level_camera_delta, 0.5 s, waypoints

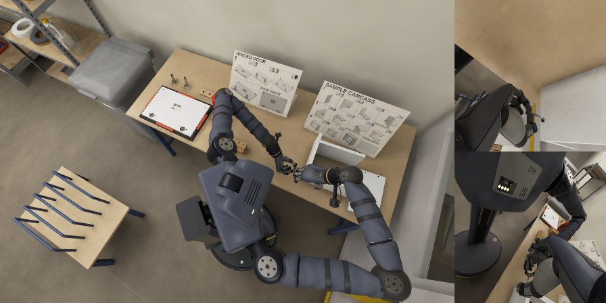R 225 976 264, 0 100 0, -91 0 42, 68, tips 15 5 124, 21 88 125, 4 88 125, -13 88 122, -28 90 109. L 228 1183 395, 85 12 -51, 30 -91 28, 0, tips 18 -37 106, 19 -54 108, 7 -44 67, -10 -42 60, -21 -41 54. Base. Camera 1282, -10 91 40, 99 11 0

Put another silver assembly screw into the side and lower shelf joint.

R500500500500500500501t500500500i500501500m500500500r500500500l500500500 L504499498496506494500t501498499i501502499m500500500r500500500l500500499 B500500500
